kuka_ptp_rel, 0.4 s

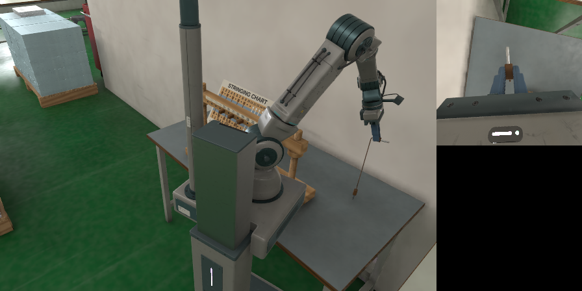R joints 49 30 34 108 -48 50 -78, 507 -256 339, 2 -34 -94, -100 -4 -1, 13. Torso joints 608. Base. Camera -677 -364 977, 68 49 -55, 58 -81 0

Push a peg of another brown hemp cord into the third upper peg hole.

PTP_REL {A1 3.05, A2 -7.14, A3 1.06, A4 11.01, A5 -0.27, A6 -5.96, A7 -0.68}
GRIP(0.0)
